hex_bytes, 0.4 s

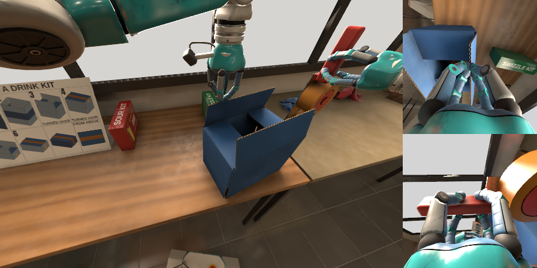R 364 119 401, -45 7 89, -60 71 -36, 27, tips 0 -20 123, 20 0 122, 0 21 123, -21 0 123. L 55 181 332, 0 100 0, -94 0 33, 0, tips 0 4 124, 6 0 123, 0 -5 122, -5 0 124. Base. Head 6 44. Camera 468, 0 69 72, 100 0 0

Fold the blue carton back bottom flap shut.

800800800800800800E6A8008008008008008008008008008008008007F080985D800800800FFF800800800800800800800800800800800800800800800800800
